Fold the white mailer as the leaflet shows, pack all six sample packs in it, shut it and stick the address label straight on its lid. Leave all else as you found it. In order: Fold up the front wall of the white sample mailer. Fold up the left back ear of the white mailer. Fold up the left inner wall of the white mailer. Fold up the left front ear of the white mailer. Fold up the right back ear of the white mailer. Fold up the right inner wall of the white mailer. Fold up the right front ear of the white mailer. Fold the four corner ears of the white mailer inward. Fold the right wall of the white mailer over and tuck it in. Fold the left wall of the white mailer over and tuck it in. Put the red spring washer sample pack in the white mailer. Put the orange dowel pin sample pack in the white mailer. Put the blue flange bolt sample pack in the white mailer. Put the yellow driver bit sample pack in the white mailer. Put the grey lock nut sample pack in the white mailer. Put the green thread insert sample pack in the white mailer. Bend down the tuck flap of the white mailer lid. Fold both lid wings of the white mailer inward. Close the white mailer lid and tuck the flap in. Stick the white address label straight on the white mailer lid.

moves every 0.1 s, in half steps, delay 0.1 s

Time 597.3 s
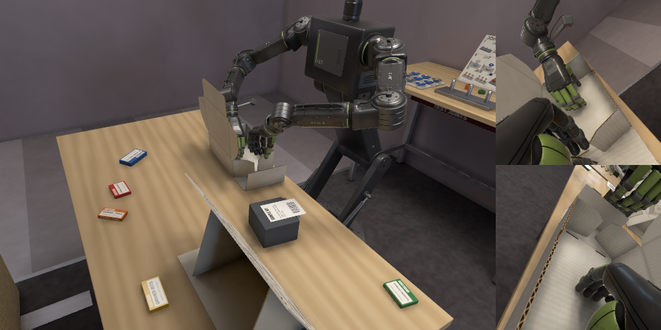C532 R489678560500600500529500404070t515504624i521589625m504588625r487590622l472591608e492614655 L513653515498600504546505412018t514476625i521443625m504443624r488440622l472434611e593591469

Lt501529499i500464502m500462502r500464500l499473495
Lt501522498i500469498m500473501r500477500l500481494
Lm500483500r500484499l502489495
Lt500506499i500492498m500491499r500491499l501493497
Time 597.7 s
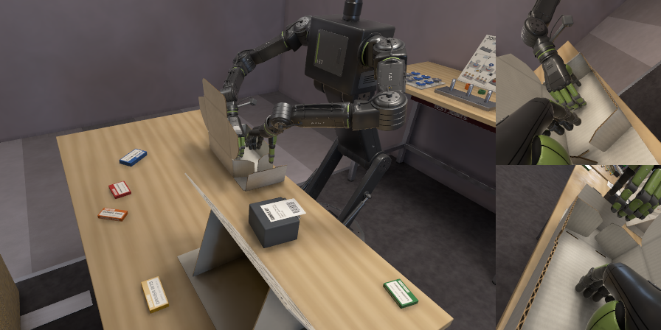C532 R489678560499600500529500404070t515503624i521588625m504588625r487590622l472591608e492614655 L513653515497600504547505412092t515508624i521401626m504401627r488401623l471403606e593591469

Lr500493499
Ll500498499
Ll500498499
L502506495509496505500
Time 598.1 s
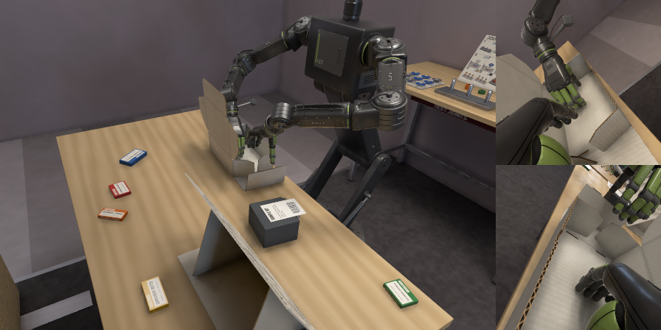C532 R489678560499600500529500404070t515503624i521588625m504588625r487590622l472591608e492614655 L513653514497600504547505412096t515512623i521395624m504394626r488393622l472398603e593591469

L508516479522488514500
L514524467531482521500
L516528462535480524500
L514528467535484524500e555548510
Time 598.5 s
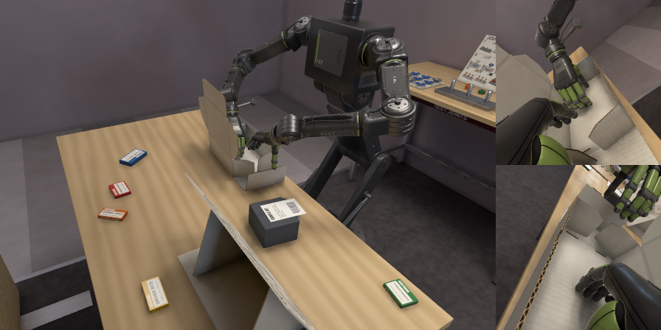C532 R489678560499600500529500404070t515503624i521588625m504588625r487590622l472591608e492614655 L515657510485597521553525419096t515512623i521394624m504394626r488393622l472395602e605599469

L512530473536488525500e542550516
L509530481535494528500e529564526
L509530485535498528500e518578540
L507524492528500522500e508566538
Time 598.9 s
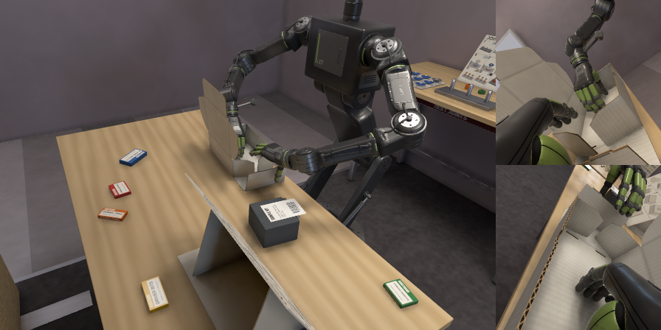C532 R489678560499600500529500404070t514503624i521588625m504588625r487590622l472591608e493614655 L517663506466583544550556434096t515512623i521394624m504394626r488393622l472395602e612612474

Le503534521
hold
hold
L498500501500500500500
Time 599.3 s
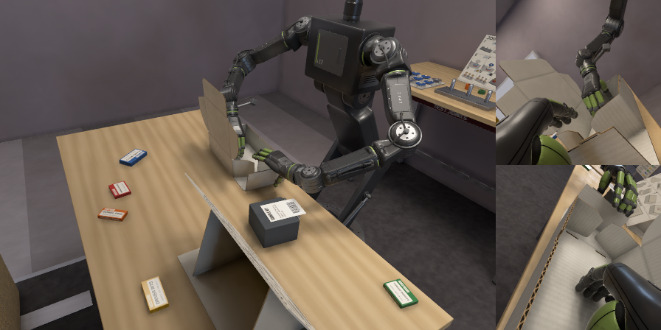C532 R489678560499600500529500404070t515503624i521588625m504588625r487590622l472591608e492614655 L517665505460576551546565440096t515512623i521394624m504394626r488393622l472395602e613617477

L498500501
hold
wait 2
L499500503
L500500504
